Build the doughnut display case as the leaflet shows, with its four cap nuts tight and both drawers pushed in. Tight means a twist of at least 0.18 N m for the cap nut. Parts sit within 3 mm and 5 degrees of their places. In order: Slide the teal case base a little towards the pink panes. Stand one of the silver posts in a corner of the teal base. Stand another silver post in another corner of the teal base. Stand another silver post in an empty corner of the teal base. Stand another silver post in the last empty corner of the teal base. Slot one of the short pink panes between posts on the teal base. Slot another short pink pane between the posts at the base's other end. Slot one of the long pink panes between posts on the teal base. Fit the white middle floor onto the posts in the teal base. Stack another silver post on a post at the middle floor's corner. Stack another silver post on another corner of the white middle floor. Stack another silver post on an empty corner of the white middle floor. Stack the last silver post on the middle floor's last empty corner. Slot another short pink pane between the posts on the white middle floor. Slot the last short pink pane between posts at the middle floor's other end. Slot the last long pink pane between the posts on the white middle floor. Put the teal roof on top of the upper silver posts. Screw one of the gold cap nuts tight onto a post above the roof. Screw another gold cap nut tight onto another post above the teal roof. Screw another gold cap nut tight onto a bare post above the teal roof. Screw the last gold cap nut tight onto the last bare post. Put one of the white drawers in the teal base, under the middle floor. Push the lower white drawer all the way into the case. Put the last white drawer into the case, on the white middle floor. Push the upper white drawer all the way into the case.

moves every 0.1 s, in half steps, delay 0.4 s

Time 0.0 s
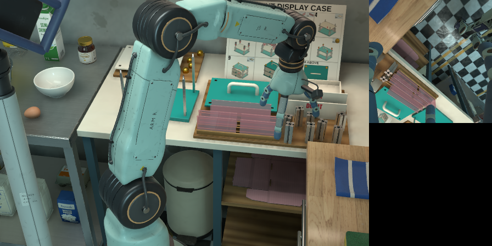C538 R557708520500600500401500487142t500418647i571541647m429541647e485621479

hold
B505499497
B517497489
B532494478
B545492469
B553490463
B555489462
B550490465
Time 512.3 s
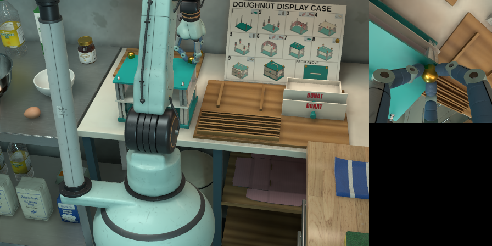C538 R497730632500600499599500489018t500482645i514508645m486509645e480627556

hold
R500502500
R500504500
hold
hold
Ri478491487
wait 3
Rt500524485i474488482m521475479
Rt500527483i471487479m525474475
Rt500528482i470486478m525473474
R500504500500502500500
R500504500500508500500
R500504500500512500500t500527483
R500504500500514500500
R500502500500514500500
R500502500500512500500
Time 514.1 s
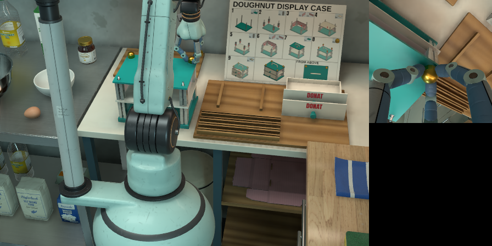C538 R497730632500600500599500489017t500482645i514508644m487509644e480628556

R500504500500510500500
hold
R500502500500506498500
R500502500500506498500i471487479m524472475
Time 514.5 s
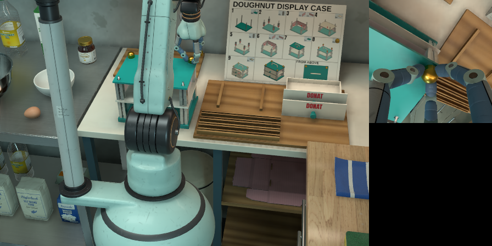C538 R497730632499600500598501480017t500482645i514508644m487509644e480628556

R498502500500506500500
R500502500500508500500
R500502500500508500500
R498502500500506500500
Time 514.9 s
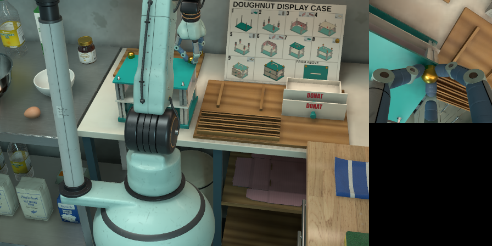C538 R497730632500600500597500476017t500482645i514507644m487509644e480627556

R498502500500506500500
R498502500500506500500
R498502500500506500500t501527483i471488480m523471475
R500502500500506500500
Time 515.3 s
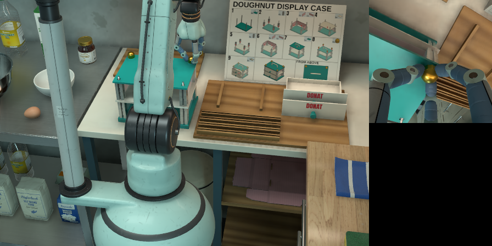C538 R497730632500600500596500473017t500482645i515507644m487509644e480627556

R500500500500500500500
hold
hold
hold
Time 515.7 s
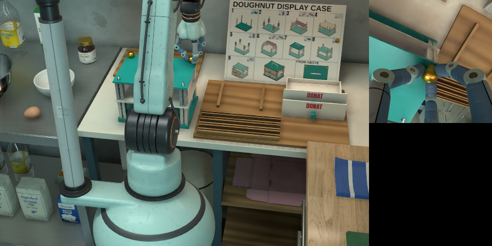C538 R497730632499600500595500470017t500482645i515507644m487509644e480627556

hold
R498498500t501525485i474488483m524474476
Rt500512495i487495494m512489492
Rt500499500i500500501m499500500
Rt500497500i502501500m498501500
R500498500t500496500i503502500m496501500
Rt500491501i508505500m490503501
Ri509506501m488504501
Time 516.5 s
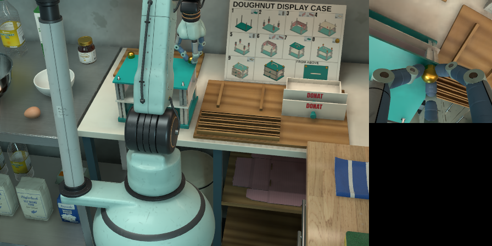C538 R497729632499600500596501471018t500482645i515508645m487510645e480627556

Ri507505501m492503501
R500498500
R500484498504500498500t500499500
R498470498510498497500t500499500
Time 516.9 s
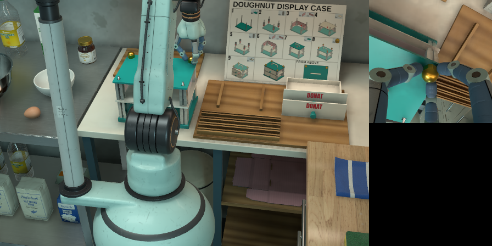C538 R497729632499600500596500470033t500474646i521511645m480512645e480627556

R492466507516488495500
R487472517520480493500
R484478525519476491500
R482482527519476491500
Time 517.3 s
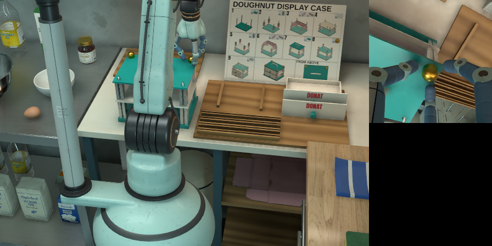C538 R497727632500600502596500471043t500471646i526515646m474514646e479626553

R482484527520476493500
R482484529522474493500
R482494535521476491500
R483504543519476489500
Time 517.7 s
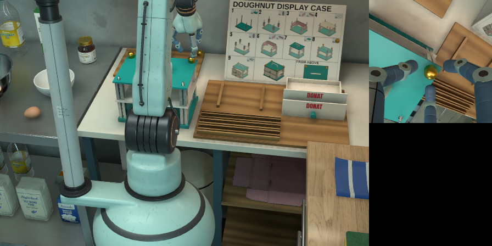C538 R494721636505599516599498485043t500470646i526515646m474514646e477623548

R483516551519476487500t500504499i495497499m505498499
R486522557519476487500t500501500i499499500m501500500
R486524557519478485500t500505498i494496498m506497498
R486526557519478485500t500499501i501501501m498501501
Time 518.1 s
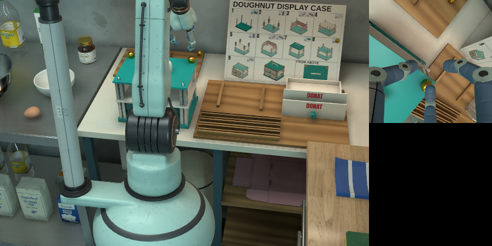C538 R490719643507595532600492502043t500470646i526515646m474514646e476622546

R488530557517480489500t500502500i497498500m503498500
R494540555513484491500t500498501i502502501m498501501
R503552548506492496500
R511564545500496498500m498501501
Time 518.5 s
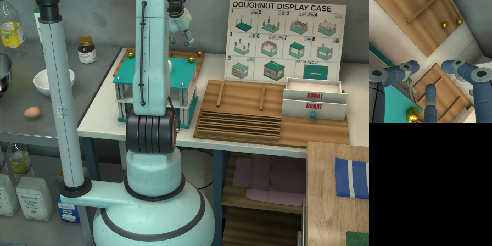C538 R487723656510589545596480518035t500474645i522512645m478513645e475625553

R515570543498498500500
R515570543496500500500
R515566545494500500500
R515562549492500503500
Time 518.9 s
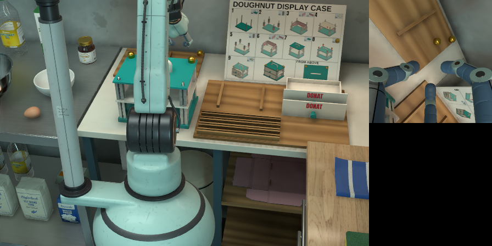C538 R486733667510585552593474525038t500472646i523514646m477513646e476632565

R516558557486502503500
R518554561480500503500
R516550561478500503500
R514548557480500505500
